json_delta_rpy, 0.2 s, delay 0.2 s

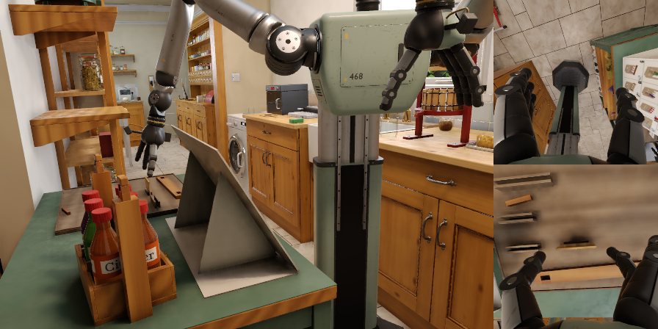R -72 -695 947, 11 -25 -96, -93 -37 -1, 98, tips 0 -58 145, 23 103 129, 0 57 147, -23 103 129. L 484 -42 1175, 0 0 -100, 0 -100 0, 126, tips 0 76 145, 23 -74 147, 0 -74 147, -23 -74 147. Base. Camera 1130 -383 1227, -97 2 -23, 3 100 -5

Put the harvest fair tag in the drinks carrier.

{"right": {"position": {"x": 0.7, "y": -2.5, "z": -7.8}}}
